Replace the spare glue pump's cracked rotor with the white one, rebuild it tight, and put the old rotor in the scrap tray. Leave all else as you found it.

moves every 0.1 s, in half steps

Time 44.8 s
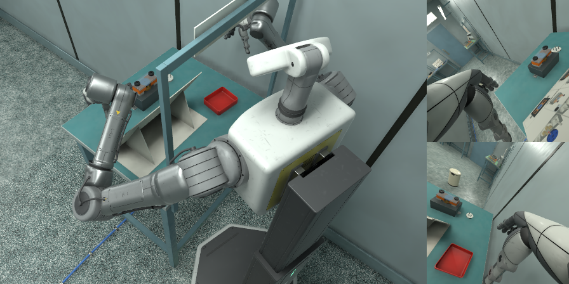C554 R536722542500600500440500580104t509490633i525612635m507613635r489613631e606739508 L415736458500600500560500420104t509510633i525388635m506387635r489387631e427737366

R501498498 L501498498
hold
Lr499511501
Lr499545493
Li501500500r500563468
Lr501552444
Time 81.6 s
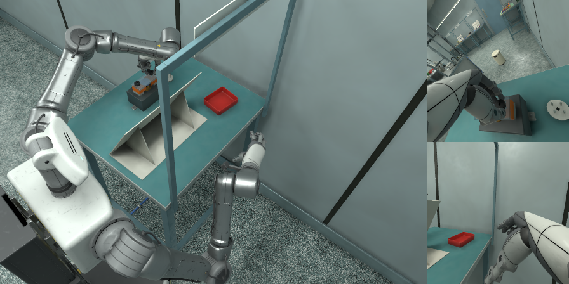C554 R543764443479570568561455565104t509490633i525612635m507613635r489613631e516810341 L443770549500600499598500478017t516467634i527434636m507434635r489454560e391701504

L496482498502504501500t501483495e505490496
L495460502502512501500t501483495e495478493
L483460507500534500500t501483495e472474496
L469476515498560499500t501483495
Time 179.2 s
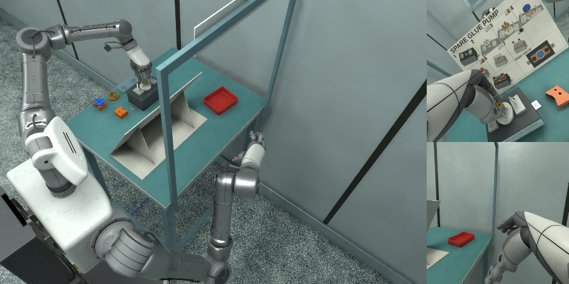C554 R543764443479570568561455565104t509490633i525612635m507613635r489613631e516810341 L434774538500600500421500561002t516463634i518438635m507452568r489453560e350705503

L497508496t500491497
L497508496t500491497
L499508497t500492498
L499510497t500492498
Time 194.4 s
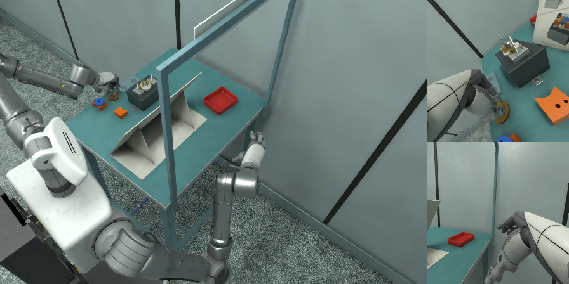C554 R543764443479570568561455565104t509490633i525612635m507613635r489613631e516810341 L400796538504600505439507421001t516462634i517438635m507453576r490457567e310707482

L501440498t501490497m500500497r500500497
L501426498t501489497m500500497r500500497
L505410498t501489497m500500497r500499497
L517402498
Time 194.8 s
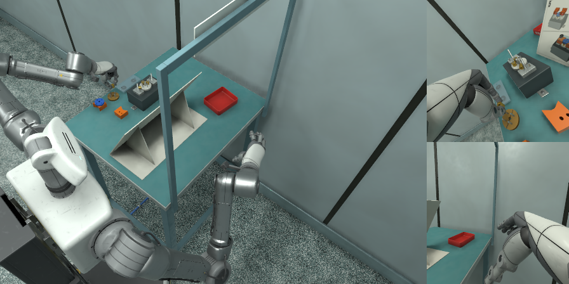C554 R543764443479570568561455565104t509490633i525612635m507613635r489613631e516810341 L400783538505600505439507421001t516463634i518438635m507452572r490456564e307705477

L550420496t501489497m500500497r500499498
L588448498
L608466502t501489497m500499497r500499498e574494568
L613474503e584488567
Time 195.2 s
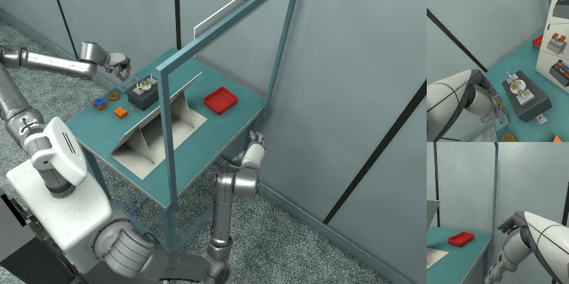C554 R543764443479570568561455565104t509490633i525612635m507613635r489613631e516810341 L416770538504600505439506421001t516463634i518438635m507452569r489455562e316704485

L610474499e590486561
L604484498t501489497r499498499e587490554
L576512498e574500543
L547540498
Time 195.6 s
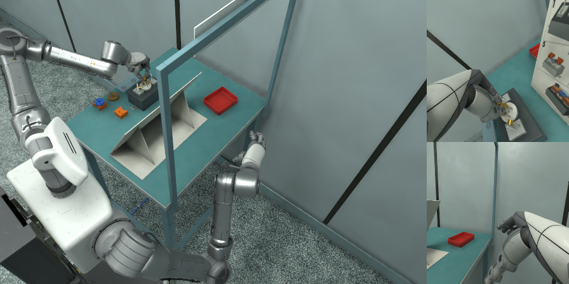C554 R543764443479570568561455565104t509490633i525612635m507613635r489613631e516810341 L438770538503600505439506421002t516462634i518438635m507451568r489453560e333701496

L520534497
L504512497
hold
L499496497501500498500
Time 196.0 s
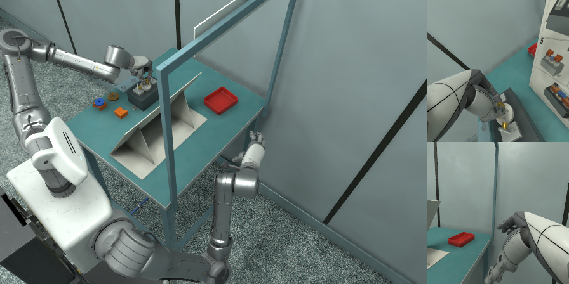C554 R543764443479570568561455565104t509490633i525612635m507613635r489613631e516810341 L439773538504600505439507421002t516462634i518438635m507451568r489453560e336703498

hold
hold
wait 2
L497500496
L499502497
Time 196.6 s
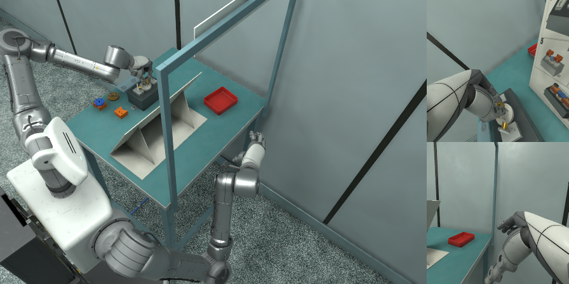C554 R543764443479570568561455565104t509490633i525612635m507613635r489613631e516810341 L439773538505600505439507421002t516462634i518438635m507451568r489453560e336703498

L499506497
L499508497
L499508497
L502508496
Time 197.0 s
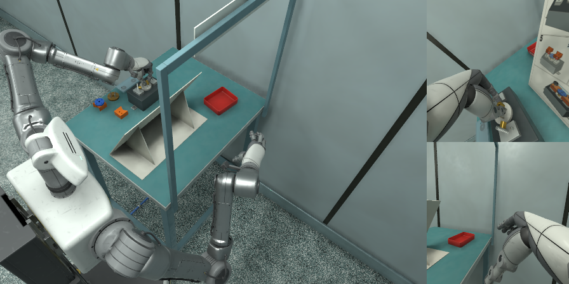C554 R543764443479570568561455565104t509490633i525612635m507613635r489613631e516810341 L439776538504600505439507421002t516462634i518438635m507451568r489453560e336704498

L502508496
L499510497
L499510497
L499510497
